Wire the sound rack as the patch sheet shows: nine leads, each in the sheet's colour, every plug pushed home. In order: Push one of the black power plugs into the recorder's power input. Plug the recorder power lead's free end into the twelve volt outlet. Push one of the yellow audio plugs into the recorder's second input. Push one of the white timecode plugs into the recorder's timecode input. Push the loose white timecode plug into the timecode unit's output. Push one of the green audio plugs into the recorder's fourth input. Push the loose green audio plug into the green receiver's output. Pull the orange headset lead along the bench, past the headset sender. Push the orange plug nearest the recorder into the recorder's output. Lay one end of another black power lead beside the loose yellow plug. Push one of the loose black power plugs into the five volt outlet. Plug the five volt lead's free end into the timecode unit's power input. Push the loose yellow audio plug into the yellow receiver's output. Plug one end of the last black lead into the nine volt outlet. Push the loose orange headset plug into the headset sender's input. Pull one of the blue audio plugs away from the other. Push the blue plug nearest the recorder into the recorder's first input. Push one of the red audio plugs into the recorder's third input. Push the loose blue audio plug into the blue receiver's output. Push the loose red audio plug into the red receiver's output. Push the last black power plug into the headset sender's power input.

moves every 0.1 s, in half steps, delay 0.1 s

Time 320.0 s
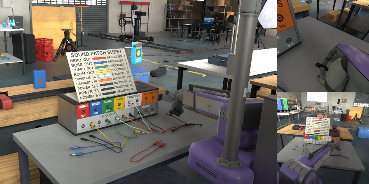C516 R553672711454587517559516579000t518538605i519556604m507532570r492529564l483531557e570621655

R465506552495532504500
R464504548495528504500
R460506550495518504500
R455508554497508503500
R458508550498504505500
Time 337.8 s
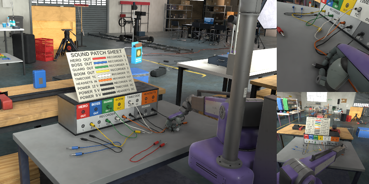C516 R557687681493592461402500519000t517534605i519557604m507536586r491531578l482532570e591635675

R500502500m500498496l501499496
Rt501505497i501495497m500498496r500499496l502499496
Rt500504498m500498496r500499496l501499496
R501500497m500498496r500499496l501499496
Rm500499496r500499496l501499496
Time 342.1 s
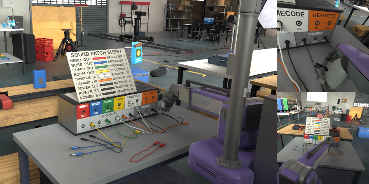C516 R535661692460592497516510598000t518537605i520555603m507532571r492529564l483531557e563611642

R483486505497536499500
R483488505497536499500t502517488m500500499l501500500
R482488508497536499500
R479488511497536499500
R468482518496536500500
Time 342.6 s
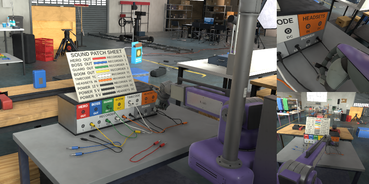C516 R530658694461592508545512588000t518537605i520555603m507532570r492529564l483531556e551608642

R458476524494536502500
R458478529494536502500
R461484530494534502500
R461488530494530502500
R459490532496524502500
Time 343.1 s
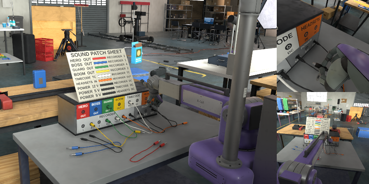C516 R519654702463592515569517570000t518537605i520555603m507532570r492529564l483531556e534604651

R461492536498516501500
R464494537498510501500
R468496533
R473496529
R480496524
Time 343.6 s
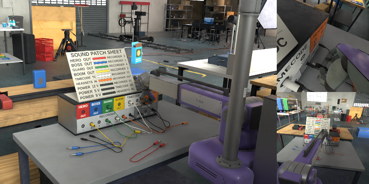C516 R510653711464592516575518564000t518537605i520555603m507532570r492529564l483531556e523602661

R486496519
R494498511
hold
R502498499
hold
hold
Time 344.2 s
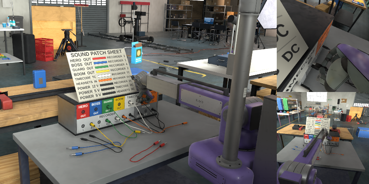C516 R508653713464592516575518564000t518537605i520555603m507532570r492529564l483531556e521602663

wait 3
R501496502t502516488i502487491
R500496504503500501500
R501496506t502515489i502488492
R501496506
R500496504501502502500t502514490
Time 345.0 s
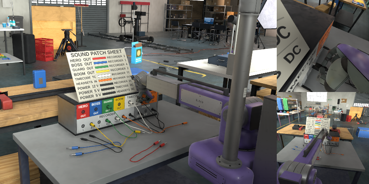C516 R507653715464592517575518564000t519537605i520555603m507532570r492529564l483531556e521603664

R501498502i502489492
R502498499
hold
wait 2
R501498497
R499500498
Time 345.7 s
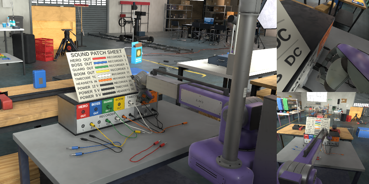C516 R507653715463591518575518563000t519537605i519555603m507532570r492529564l483531556e521603664

R497500499
R498498501
R499496503
R500496504
R498498505
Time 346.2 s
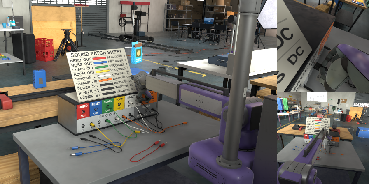C516 R506653715463591518575518563000t519537605i519555603m507532570r492529564l483531556e520603665

hold
R503498497
hold
hold
hold
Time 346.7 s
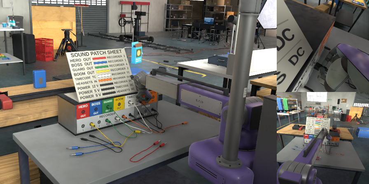C516 R506653715463591518575518564000t519537605i519555603m507532570r492529564l483531556e520603665

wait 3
R504496500
R503496501
R502498504
R500498504
R502498499
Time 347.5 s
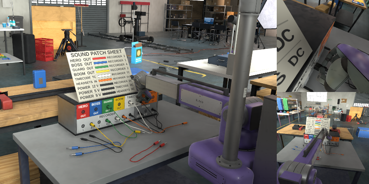C516 R506653716463591518575518564000t518537605i519555603m507532570r492529564l483531556e520603665

hold
R503498497
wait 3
Rt501516488i503487491
R501498502t501517487i503486490
R500498504
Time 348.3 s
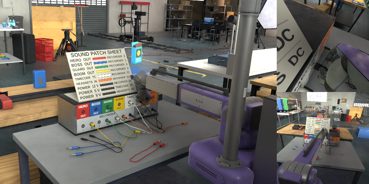C516 R506653716463591518575518564000t519537605i519555603m507532570r492529564l483531556e520603665

R497498508t502517487
R495498509
R493498509
R493500509
R492500512
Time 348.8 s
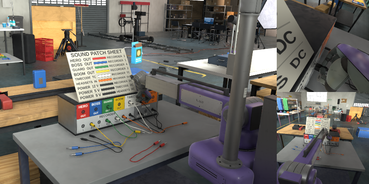C516 R506653717463591518575518563000t517538604i519555604m507532570r492529564l483531556e519603666

R491500510
hold
R492500508
R494500507
hold
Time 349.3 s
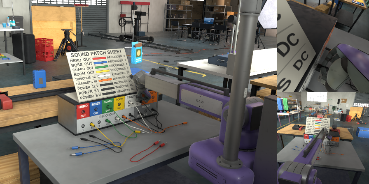C516 R505653718463591518575518563000t516538604i519556604m507532570r492529564l483531556e519603667

Rt505516488i503484488
hold
hold
Rt506517488i504483487
R494502507t506518487i504482485
R492502508
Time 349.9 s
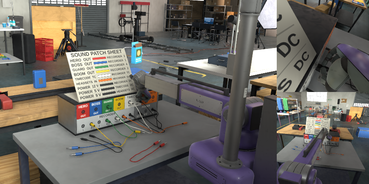C516 R505653718463591518575518563000t516538604i519556604m507532570r492529564l483531556e519603667

R492502508
R491502510
R488502514
R488502514t504518487
hold
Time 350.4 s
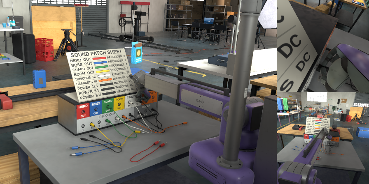C516 R505653718463591518575518563000t515538604i519556604m507532570r492529564l483531556e518603668

R491502510
hold
hold
hold
R497502503
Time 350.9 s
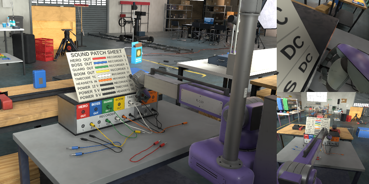C516 R504653719463591518575518563000t514538604i519556604m507532570r492529564l483531556e518603668

R500504500t505514492i503485489
Rt502505497i501495497
R500502500t499500500i500501500r499500500
Rt499499500r500500499
Rt499498500i499502501r501500500
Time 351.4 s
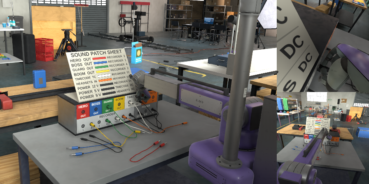C516 R504653719463591518575518563000t514538604i519557604m507532570r492529564l483531556e518603668

Rr501500500
Rt500496501i499504502r499500500
Rt501492501i499509502m500500504r499500503l500499504
Rt503490502i499510501m500501507r499501506l499500505
Rt503495500i499505500m500502512l499501510
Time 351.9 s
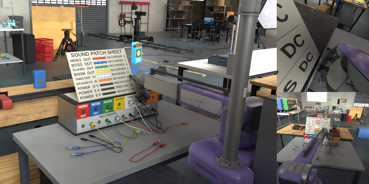C516 R504653719463591518575518563004t514529605i518565606m507533574r492529568l483531559e518603668

R503498497t503500499i500500499m499502511
R506500493t501503499m499503508r499501503l500501504
R511502489t501502500m500501503r499501503l500501502
R512504488m500501503r500501503l500501502
R512504488m500501502r500501503l500501502
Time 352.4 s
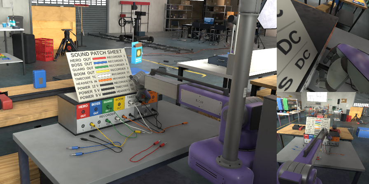C516 R505654717463591518575518563005t517530604i518566605m506535585r491531574l481532567e519604666

R508502492
Rm500501501r500500502l501500501
Rl501500501
Rr500500501
Rr500500501l500500501
Rt500503500i500497500l500500502
Rt500505499i500495499
Ri501495499
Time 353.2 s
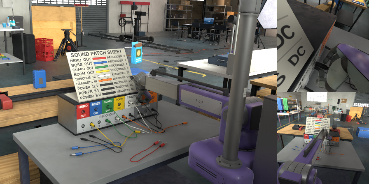C516 R506655716463591518575518563004t517531604i518564605m506536587r492532578l482532570e520604666

Rt500503500i501495499
Rt500501500i501495499
Rt500496500i500495499
Rt501504497i501494497m500499499r500499498l501500499
Rt502513493i503489492m500498496r500499496l501499496
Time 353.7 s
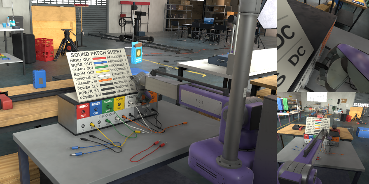C516 R506655716463591518575518563000t517532604i519558604m506536587r492532578l482532570e520604666

Rt502520489i503485488l502499496
Rm500498496r500499496l502499496
Rt502520489i504483488m500498496r500499496l502500496
Rm500498496r500499496l501499496
Rt502519488i503483487m500499496r500499496l501499496
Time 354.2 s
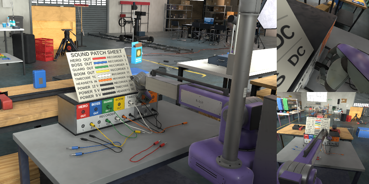C516 R506655716463591518575518563000t518536604i519557604m507533581r492530573l484531563e520604666

Rm500499496r500499496l500499496
Rm500499496r500499496
R499498503m500499496r500499496
R496498506m500499496r500500496l500501498
R494498507
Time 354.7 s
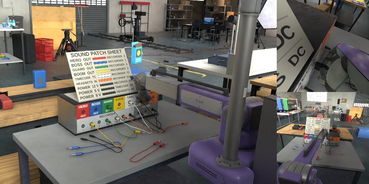C516 R506655717463591518575518563000t517537604i519557604m507532575r492528567l483530559e520604666

R491498510t504518488i504482486m500500497r500500497
R489498511
R488498514500498500500
R488500514m500501498r500500498
hold
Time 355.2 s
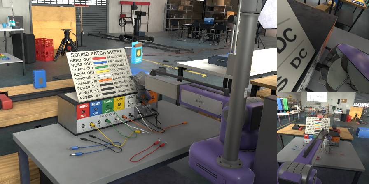C516 R506654718463591518575518563000t514537603i519557604m507532571r492529565l483531557e519604667

R489500511
hold
hold
R489502509500502500500
R488502507500504500500
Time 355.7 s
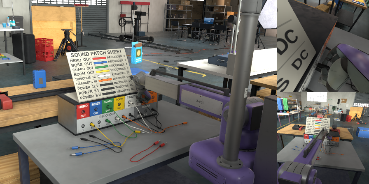C516 R506654718463591518575518563000t513538603i519557604m507532569r492529564l483531557e519604667

R487502505499506498500
R487502505499506498500
R485502506499506498500
R485502506
hold
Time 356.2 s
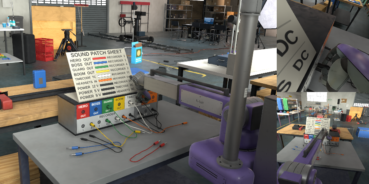C516 R505654718464591521579518559000t513538602i519558604m507532570r492529564l483531557e517604667

R487502505498500501500
hold
hold
hold
hold
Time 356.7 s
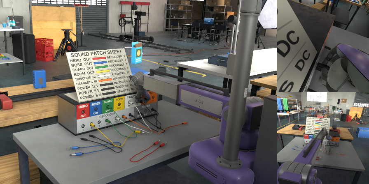C516 R505655718464591520579518558000t514538603i519558604m507532570r492529564l483531557e516604667

R490500507
R488500507
R486500508
hold
R487502510
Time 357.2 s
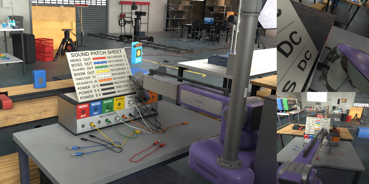C516 R504654718464591520580518558000t514538602i519558604m507532570r492529564l483531557e516604668

hold
R499502503500500500500
R498502501
R496502502
R494500502499498498500
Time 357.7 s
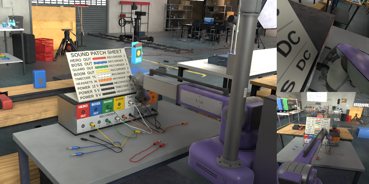C516 R505655718464591521580518557000t515538602i519558604m507532570r492529564l483531557e516604667

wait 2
R494502502
R496502500500498500500
R497502497t503513493i503485490
Rt501505498i501495497r500500499
Rt499500500i499500500r500500499
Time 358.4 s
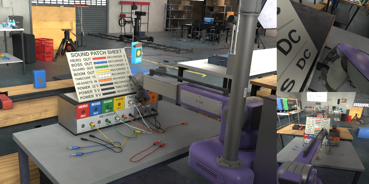C516 R505655717464591521579518558000t515538603i519558604m507532570r492529564l483531557e516604667

Rt500499500i499500500r499500500
Rt500498500i500499500r499500500
Ri500500499r500500499
Rt500497500i500502500r501500500
Rt501492500i499506500m500500504r500500503l500500504
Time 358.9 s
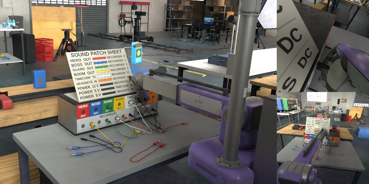C516 R504655717464591520579518558000t514536603i518561604m507532570r492528565l483531557e516604667

Rt502493501i499507501m500501507r499501506l500500505
Rt502497501i499504501m500502512l499501509
Rt502500501i500501500r499503506l500501506
Ri500499500m500502506r500502505
Rm500502504r500501503l500501502
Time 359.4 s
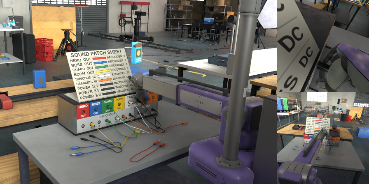C516 R504655717464591520579518558006t517530604i518567605m507534581r491531573l482532565e516604667

Rr500500502l500501502
Rm499501503r500500503l500501505
Rm499502504
R505494496m499502504l500500502
R511486489m500502505l500500501
R517478480l500500501
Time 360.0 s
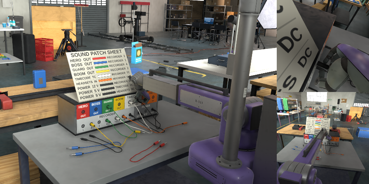C516 R505654717464591520579518558007t517530604i518567605m506537587r491531578l482532570e517603666

R523470466m500500501
R525472461499496498500m500499499
R521478463497490499500
R519486468495480498500m500500499
R518488466492472497500
